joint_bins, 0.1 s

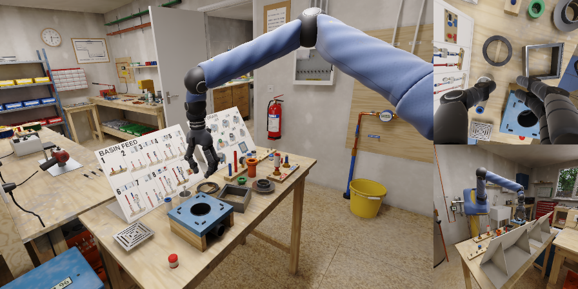R joints -18 120 1 98 -66 26 -32, 613 -735 145, 0 2 -100, -78 63 1, 39, tips 0 -31 177, 15 30 178, -15 30 178. Torso joints 637. Base. Camera 639 89 560, -10 -93 -35, -99 14 -7

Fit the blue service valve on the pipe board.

116 134 134 123 134 132 117 65 128 128 128 128 128 128 128 128 128 128 128 128 128
